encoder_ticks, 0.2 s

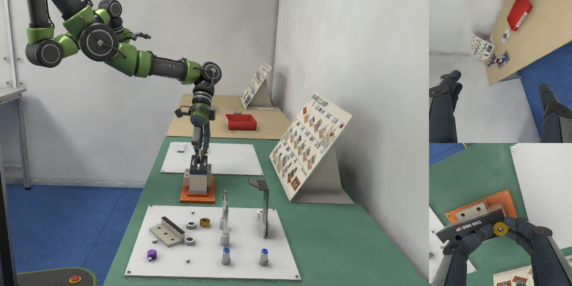R joints -7 28 52 -32 -103 -54, 583 -220 910, 1 0 -100, 50 86 0, 15, tips 0 -19 145, 12 14 146, -12 14 146. L joints 35 -4 130 0 -106 0, 469 490 1170, 71 50 -50, -41 -28 -87, 126, tips 0 75 145, 12 -74 147, -12 -74 147. Torso joints 806. Base. Camera 297 -1366 1282, 27 92 -28, 96 -27 4
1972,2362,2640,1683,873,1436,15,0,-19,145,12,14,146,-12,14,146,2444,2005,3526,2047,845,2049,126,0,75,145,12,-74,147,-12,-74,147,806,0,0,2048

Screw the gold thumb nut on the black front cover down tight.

2007,2437,2516,1852,780,1749,1,0,2,136,12,-1,140,-12,0,140,2444,2005,3526,2047,845,2049,126,0,75,145,12,-74,147,-12,-74,147,806,0,0,2048
